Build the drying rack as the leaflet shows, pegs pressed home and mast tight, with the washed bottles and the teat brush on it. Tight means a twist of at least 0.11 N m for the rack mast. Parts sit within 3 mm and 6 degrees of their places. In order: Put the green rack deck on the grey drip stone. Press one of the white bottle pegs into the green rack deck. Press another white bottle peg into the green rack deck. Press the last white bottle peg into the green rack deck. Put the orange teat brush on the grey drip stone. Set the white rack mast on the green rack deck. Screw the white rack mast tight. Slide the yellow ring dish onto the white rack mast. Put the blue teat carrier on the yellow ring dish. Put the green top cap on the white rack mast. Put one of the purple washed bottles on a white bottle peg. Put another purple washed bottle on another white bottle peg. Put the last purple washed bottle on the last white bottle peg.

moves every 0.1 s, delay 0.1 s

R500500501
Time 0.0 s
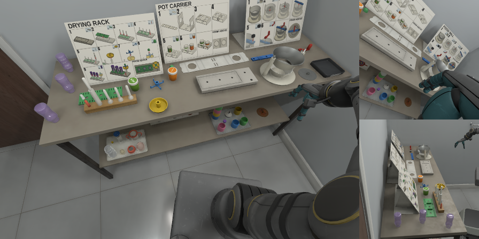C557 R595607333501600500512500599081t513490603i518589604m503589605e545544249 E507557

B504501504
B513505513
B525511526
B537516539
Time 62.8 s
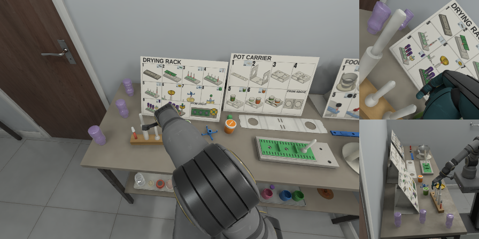C550 R485643359501600500495500600025t513513604i512565605m505537562e509555270 E505550

R501513500
R501507500
R501503500
hold
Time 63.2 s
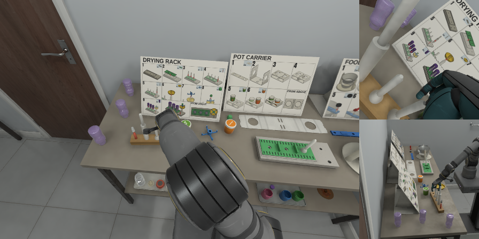C550 R485646359501600500495500600025t513513604i512565605m505537562e507556271 E505550

hold
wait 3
R502499500
hold
hold
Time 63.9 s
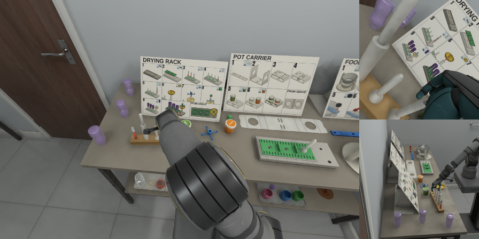C550 R485645359501600500495500600025t513513604i512565605m505537562e507555271 E505550

hold
Rt500502500i500499500
Rt500505500i500495500
R501500500
Rt500504500i500496500
Rt500504500i500496500
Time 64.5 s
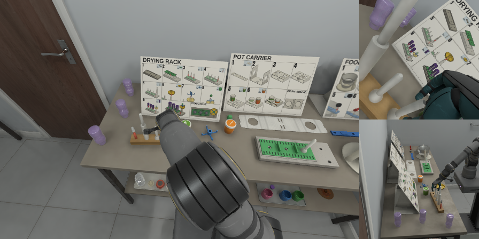C550 R485646359501600500495500600018t513518604i512561605m506537562e507555271 E505550

Ri500496500
Rt500504500i500496500
Rt500504500i500496500
Ri500496500
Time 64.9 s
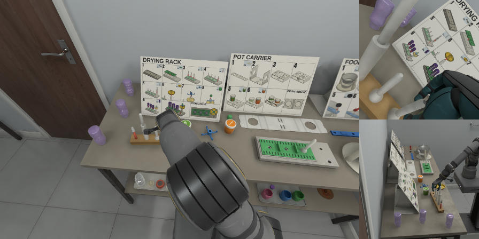C550 R485646359501600500495500600012t513522604i513556605m506537562e507555271 E505550

Rt499504500i500496500
Rt500504500i501496500
Rt500504500i501496500
Rt500504500i500496500
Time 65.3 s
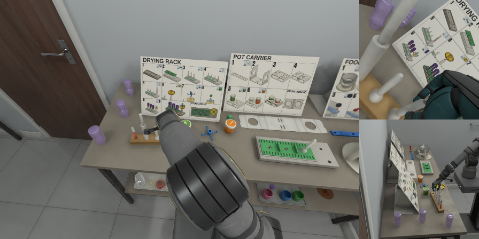C550 R485646359501600500495500600006t513526604i513552605m506537562e507555271 E505550

Rt500504500i500496500
Rt500504500i500496500
Rt500503499i500496499
Rt502515494i503485493m500500498
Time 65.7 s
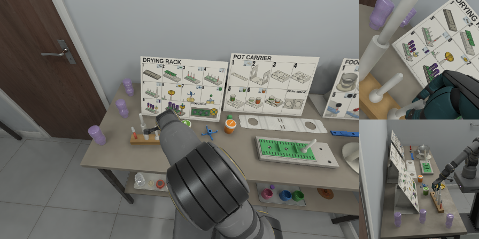C550 R485646359501600500495500600002t513528605i513549606m506537562e507555271 E505550

Rt503525488i505475487m500500497
Rt504529485i506473484
Rt503529485i505473484m500500497
Rt502523489i504477488
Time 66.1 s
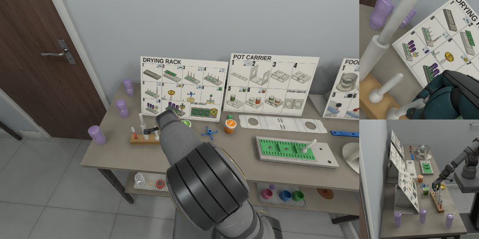C550 R485646359501600500495500600000t513530604i514548605m506537558e507555271 E505550

Rt502516494i503484493m500500497
Rt502512496i502488495
Rm500500497
hold
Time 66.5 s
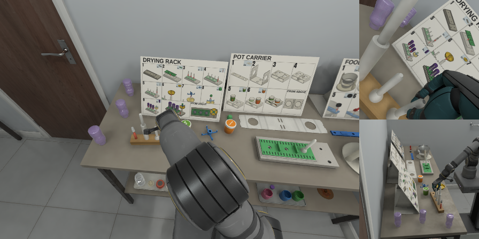C550 R485646359501600500495500600001t512529604i515548605m506537556e507555271 E505550

hold
Rm500500498
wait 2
R500496500
R500492500t504514495m500501500
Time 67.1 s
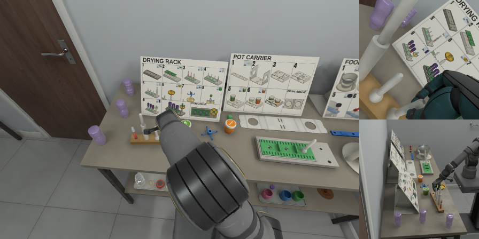C550 R485645359501600500495500600001t512529604i515548605m506537553e507555270 E505550

R501486500
R501481500
R502474501
R503469500
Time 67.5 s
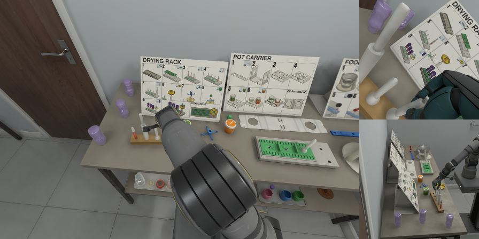C550 R485638359501600500495500600001t514529604i515548605m506538553e510554268 E505550

R510465499
R519466498
R534474496500503500500e534486491
R546485496500505500500t503517494i501485494
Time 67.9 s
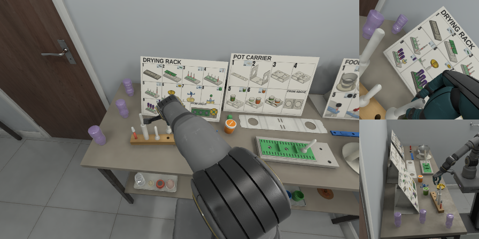C549 R492628358501600501497499600001t514529604i515548605m506538553e518549265 E505550

R553493495500506500500t503520492i502482492
R553498494500506500500t504523490i504479490
R554501493499506500500t503525487i505476487
R556502493499506500500t504528486i506473485
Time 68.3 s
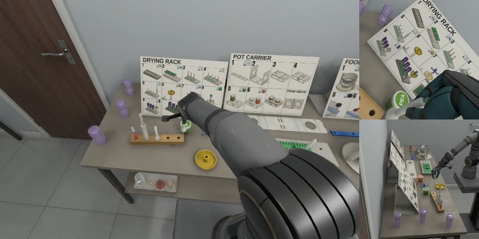C550 R510627355500600500504500600000t515531604i513548605m506538553e530546262 E505550

R559500494499506500500
R560499494500506500500t503527486i506472484
R561498494500506499500t502527486
R561499493500506499500
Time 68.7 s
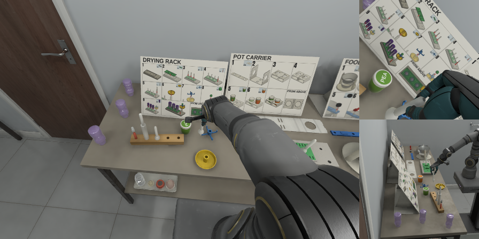C549 R528627353500600500510500600000t516531604i513548605m506538553e531546258 E505550

R561499493500506500500
R560499493500506500500
R560499493500506500500
R560499493500506499500
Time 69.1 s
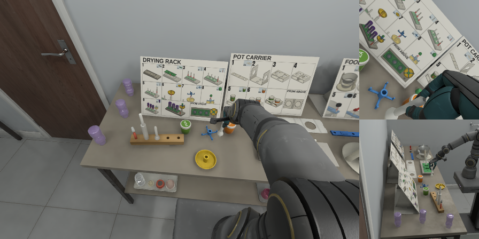C549 R551627351500600500517500598000t516531604i513548605m506538553e534545256 E505550

R560499493500506499500
R560500493500506499500
R560500493499506500500
R560501493499506500500
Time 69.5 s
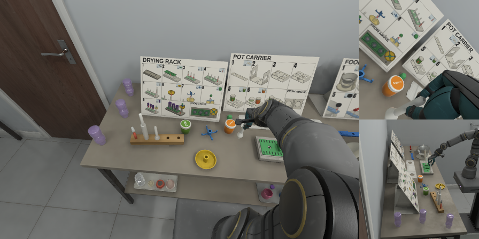C549 R571627348500600500524500597000t516532603i513548605m506538553e538545258 E505550

R560500494500506500500t500526486
R559500493500506500500
R559500493500506500500
R559501493500507499500
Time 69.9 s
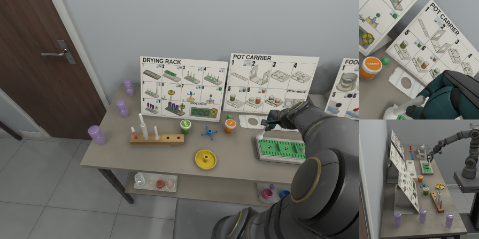C549 R591627345500600500531500595000t515532603i513548605m506538553e544545263 E505550

R555504494500506499500
R551508495
R544511496
R538514497
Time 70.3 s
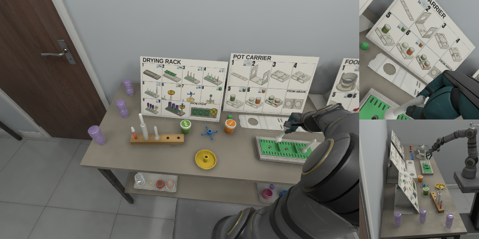C550 R606628344500600500534500594000t515532603i513548605m506538553e551547269 E505550

R530514498
R524513498
R518510498t500524488
R513508499t500515493i503484492m500500499e512504502
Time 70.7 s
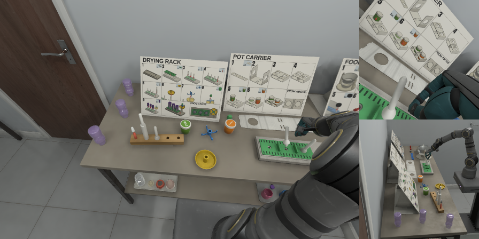C550 R615633343500600500534500594000t514537602i514543603m506538553e557549273 E505550

R508505500t502518491i504482490
R499499501t499496503i499504502m500498510
Rt499498503i499501502
Rt499500502i500500502
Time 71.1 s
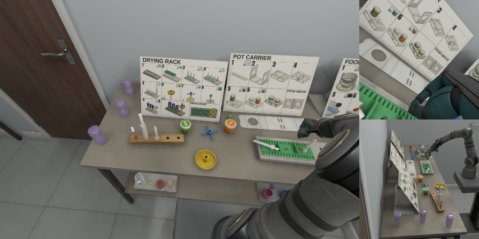C550 R616633343501600500534500594000t513534604i514546606m506536561e558549273 E505550

Rt499503501i500496500
R500500500t501509497i502490496m500501500
Rt502521491i504479490m500500498
Rt504529485i506472484m500500497
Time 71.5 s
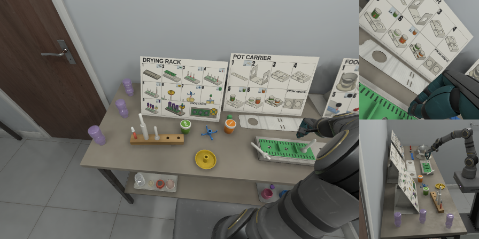C550 R616633342501600500534500594000t512537604i514543605m506536561e558549272 E505550

Rt504532482i506469481
Rm500500497
Rt509527484i506475483m500500497
Rt508519488i503487490m500500498
